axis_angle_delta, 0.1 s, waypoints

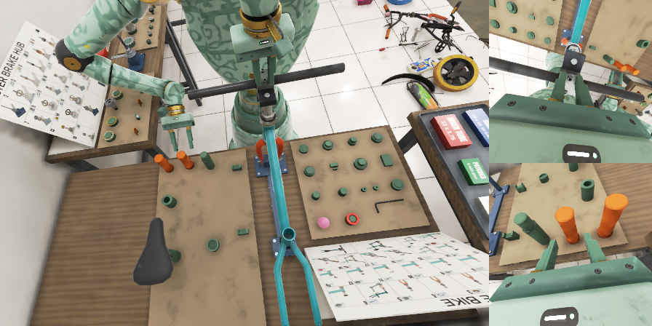R 291 -319 73, 82 1 -57, 1 -100 0, 50. L 355 1 408, -1 0 -100, 6 -100 0, 19. Base. Camera 746 -36 787, -44 -7 -90, 10 99 -13

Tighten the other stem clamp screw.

right position: 0.0 0.0 0.1
left position: 0.0 0.0 0.1; rotation: 0.01 0.02 1.00 2.1; gripper: 0.0
base: -0.1 0.0 0.0
